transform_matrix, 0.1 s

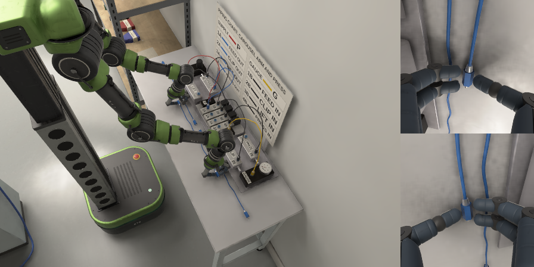R 451 -435 807, 14 -14 -98, 99 -3 14, 15, tips 0 -16 128, 12 16 130, -12 16 130. L 454 27 807, 15 14 -98, -99 -2 -15, 15, tips 0 16 128, 12 -16 130, -12 -16 130. Base. Camera 113 -953 2105, 23 49 -84, 90 -43 0
right matrix: 0.049 0.989 0.139 0.451 0.990 -0.030 -0.137 -0.435 -0.131 0.144 -0.981 0.807; gripper: 0.015; thumb: 0.000 -0.016 0.128; index: 0.012 0.016 0.130; middle: -0.012 0.016 0.130
left matrix: 0.037 -0.989 0.145 0.454 -0.990 -0.016 0.143 0.027 -0.139 -0.149 -0.979 0.807; gripper: 0.015; thumb: 0.000 0.016 0.128; index: 0.012 -0.016 0.130; middle: -0.012 -0.016 0.130
base: 0.000 0.000 0.000

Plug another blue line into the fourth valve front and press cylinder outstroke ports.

right matrix: 0.049 0.989 0.139 0.434 0.990 -0.030 -0.136 -0.434 -0.131 0.145 -0.981 0.805; gripper: 0.017; thumb: 0.000 -0.017 0.130; index: 0.012 0.017 0.131
left matrix: 0.036 -0.988 0.147 0.435 -0.990 -0.015 0.140 0.028 -0.136 -0.151 -0.979 0.806; thumb: 0.000 0.018 0.129; index: 0.012 -0.016 0.131; middle: -0.012 -0.016 0.131
